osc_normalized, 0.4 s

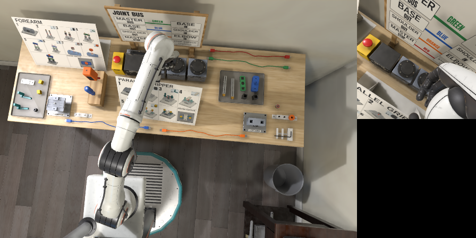R 674 -167 1096, -50 4 -86, 86 -9 -50, 17, tips 24 39 155, 25 93 156, 9 62 105, -14 57 94, -30 55 85. Base. Camera 319 -272 2205, 14 1 -99, 5 -100 0

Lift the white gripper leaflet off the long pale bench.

[-0.180, 0.014, -0.225, 0.000, 0.000, 0.000, 0.76, 0.000, 0.000, 0.000, 0.000, 0.000, 0.000, 0.000, 0.000, 0.000, 0.000, 0.000, 0.000, 0.000, 0.000, 0.000, 0.000, 0.000, 0.000]
